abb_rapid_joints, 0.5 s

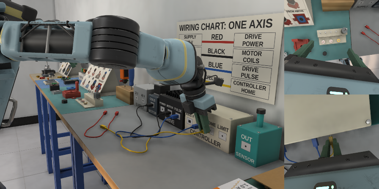R joints 112 51 -107 79 83 -58 32, 627 -383 63, 34 -1 -94, 0 -100 1, 11. L joints 118 91 -84 131 -92 77 -157, 402 384 213, 40 -13 -91, -31 -95 0, 110. Torso joints 453. Base. Camera 79 -989 350, 46 86 -22, 88 -47 0
T_ROB_R: MoveAbsJ [112.2,51.0,-106.5,79.2,82.7,-58.0,32.0], vmax, fine, tool0;
T_ROB_R: g_MoveTo 10.9;
T_ROB_L: MoveAbsJ [117.5,91.1,-83.9,131.2,-91.5,76.7,-156.8], vmax, fine, tool0;
T_ROB_L: g_MoveTo 110.0;
Set_torso [453.0];
Set_base [0.0,0.0,0.0];

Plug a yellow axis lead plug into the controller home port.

T_ROB_R: MoveAbsJ [111.4,48.8,-105.7,75.0,83.9,-57.5,29.7], vmax, fine, tool0;
T_ROB_R: g_MoveTo 0.0;
T_ROB_L: MoveAbsJ [117.5,90.8,-84.0,130.8,-91.6,76.7,-156.8], vmax, fine, tool0;
Set_base [0.1,0.0,0.0];
